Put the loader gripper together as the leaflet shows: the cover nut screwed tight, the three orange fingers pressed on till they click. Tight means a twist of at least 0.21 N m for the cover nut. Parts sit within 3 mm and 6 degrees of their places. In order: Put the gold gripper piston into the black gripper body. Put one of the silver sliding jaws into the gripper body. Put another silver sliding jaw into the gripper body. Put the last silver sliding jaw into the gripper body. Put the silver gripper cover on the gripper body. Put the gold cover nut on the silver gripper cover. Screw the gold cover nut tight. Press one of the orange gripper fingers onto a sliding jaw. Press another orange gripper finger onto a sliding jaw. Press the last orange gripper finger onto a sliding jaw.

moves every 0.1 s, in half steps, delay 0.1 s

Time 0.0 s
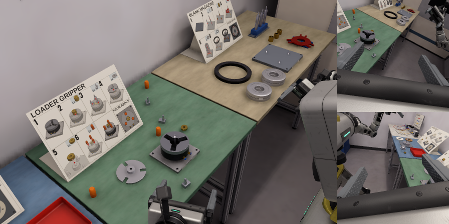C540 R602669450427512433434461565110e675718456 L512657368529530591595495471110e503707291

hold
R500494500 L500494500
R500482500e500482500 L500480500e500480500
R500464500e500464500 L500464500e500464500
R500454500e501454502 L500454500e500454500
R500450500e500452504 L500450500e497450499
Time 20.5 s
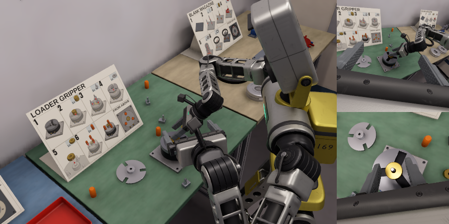C540 R504716478437577505507500600048e545684546 L512641403476530592596495527110e546691333

R479490573499474494500e579468585
R474506585501474493500e590468585
R474514587502476495484
R476524586500478496500
R476528586500480496500
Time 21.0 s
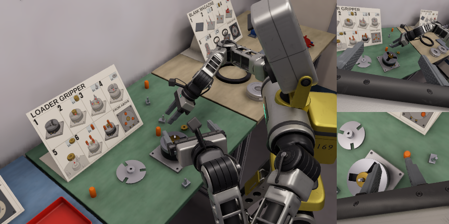C540 R499715499441581491484500599048e564676565 L512641403476530592596495527110e546691333

R477534583503480496500
R479540578503478496500
R482544570502478495500
R485544559503482496500
R489540541502488499500
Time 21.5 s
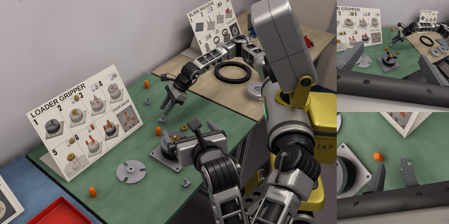C540 R493726520448583481465500594032e581674572 L512641403476530592596495527110e546691333

R493532526502494499500
R497520513
hold
R500500500500500500500
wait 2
R501528497
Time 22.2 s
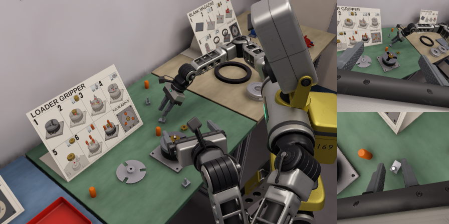C540 R492731525449584479461500592032e582675572 L512641403476530592596495527110e546691333

R500552496
R499546498
R500524500
hold
R500502500
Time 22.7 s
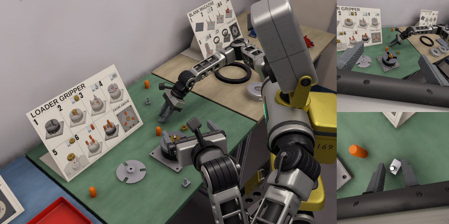C540 R492740525449584479461500592032e581678571 L512641403476530592596495527110e546691333

hold
R500500500500500500468
hold
hold
hold
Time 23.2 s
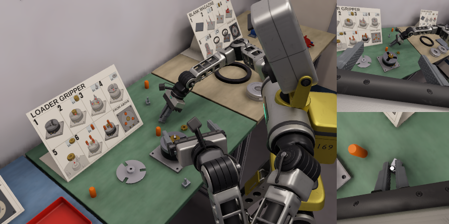C540 R492740525449584479461500592011e581678571 L512641403476530592596495527110e546691333

R501490497500498500500
R504470494500496500500e502482504
R508450480497490499500
R519442461497478499500
R528442445497470499500
R535444431496468500500
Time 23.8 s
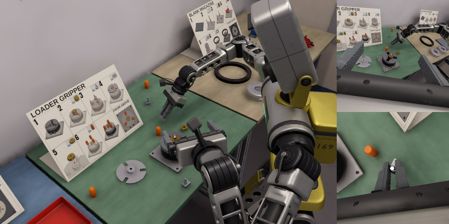C540 R494731520452583474453501588011e582674572 L512641403476530592596495527110e546691333

R539452422496468500500
R543460416496468500500
R544466415493470499500
R544474415493470499500
R543484417495468498500
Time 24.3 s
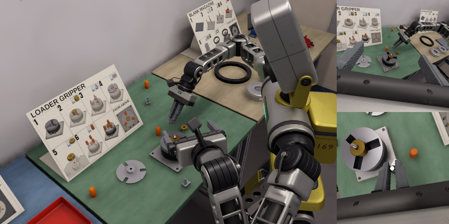C540 R506718496463582455427505568011e577673571 L512641403476530592596495527110e546691333

R540496424495468498500
R532506439494472501500
R523516457496482500500e482508491
R514516475497492499500e487504493
R506514490499496498500
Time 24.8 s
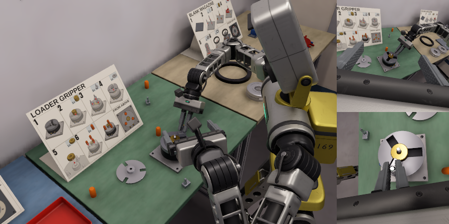C540 R514718480475580445414507550011e571675568 L512641403476530592596495527110e546691333

hold
R498500501
hold
hold
R498504501
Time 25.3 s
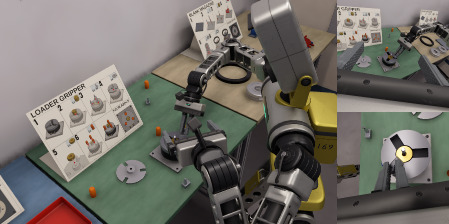C540 R515719479476579444413508548011e570676568 L512641403476530592596495527110e546691333

R498508501
R500510500
R500506500
R501504502
hold
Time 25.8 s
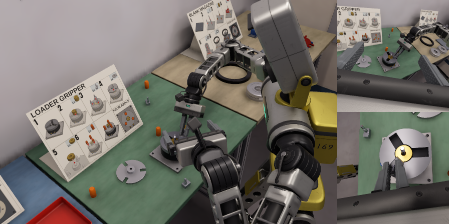C540 R515721479476579444413508548011e570677568 L512641403476530592596495527110e546691333

R501502502
R500502500504500503500
R502506499509500504500
R501510497513500504500
hold
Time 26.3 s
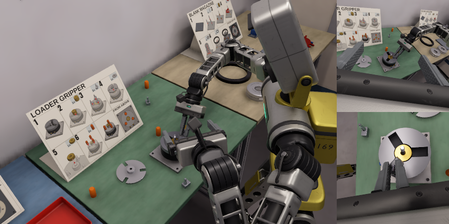C540 R515722479474581448413503549011e570677567 L512641403476530592596495527110e546691333

hold
hold
R501502497496500497500
R499494498493500495500
R499488498491500496500
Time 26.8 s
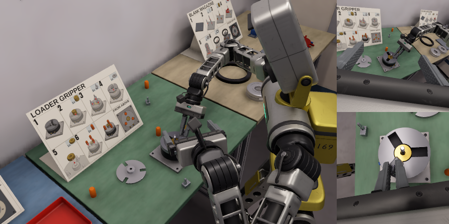C540 R515722479474582448413504549011e569677567 L512641403476530592596495527110e546691333

R498488501492500497500
R500494500495500498500
hold
R500498500
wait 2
R500504500
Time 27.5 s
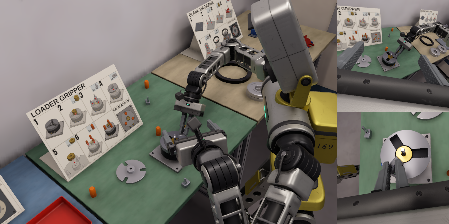C540 R515720478476579444413508548011e570676568 L512641403476530592596495527110e546691333

R499508498
R499508498
R500506500
R500504504
R501502506
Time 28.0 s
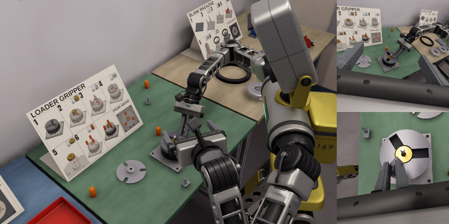C540 R514721478476579444413508548011e570677567 L512641403476530592596495527110e546691333

R500502504503500501500
R500504500505500502500
R501508497508500503500
R503510496511500504500
R501510497510500502500
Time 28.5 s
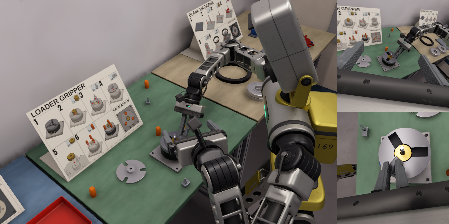C540 R514722479475581447413505548011e570677567 L512641403476530592596495527110e546691333

hold
R502510499502500499500
hold
R502508499
R502502499496500497500
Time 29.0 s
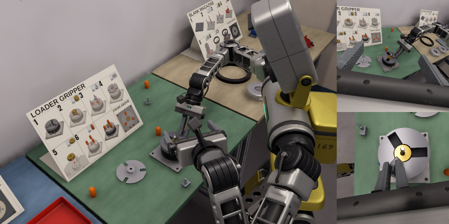C540 R515722479473582450413501549011e569677567 L512641403476530592596495527110e546691333

R501494497493500495500
R501488497491500496500
R500486500492500497500
R499494503495500498500
R498498501
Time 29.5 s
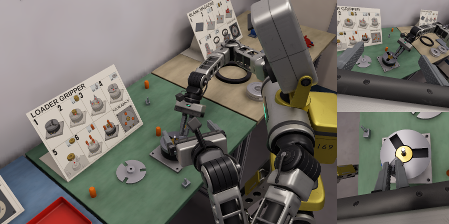C540 R515720478476580445413507549011e570677567 L512641403476530592596495527110e546691333

hold
hold
R502502499
R502506499
R502508499
R500506500
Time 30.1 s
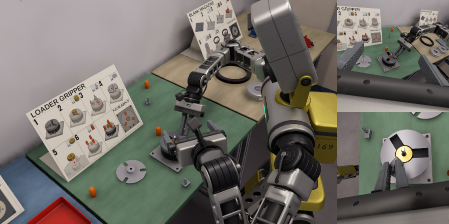C540 R515720478476579444413508549011e570677567 L512641403476530592596495527110e546691333

R499504503
R500502504
R502502504
R501504502503500501500
R501506497509500504500
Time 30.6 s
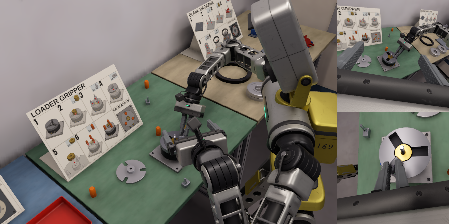C540 R515721479476579444413508549011e571677568 L512641403476530592596495527110e546691333

R500510496513500504500
hold
hold
hold
R501500497497500499500
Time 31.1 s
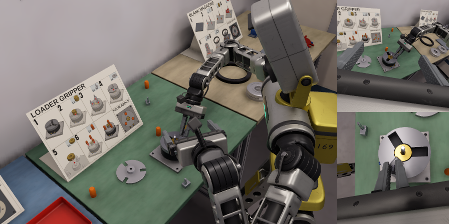C540 R515722479474582449413502549011e569677567 L512641403476530592596495527110e546691333

R498492496494500496500
R498488496491500496500
R500488500491500496500
R501494502495500498500
hold
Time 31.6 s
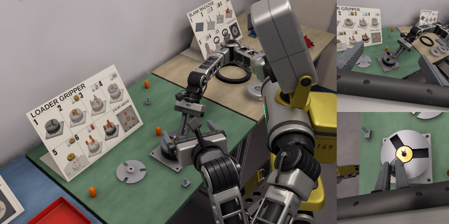C540 R515720478476580444413508549011e570677567 L512641403476530592596495527110e546691333

hold
R500500500512490496500e478488491
R502500499523480493500
R501500497527476491500
R502502499527476491500
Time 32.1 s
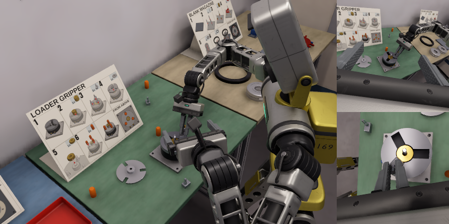C540 R515720478484586451409506541011e565675565 L512641403476530592596495527110e546691333

R501502502528476493500
R501504502526478494500
R500502500516486496500
hold
hold
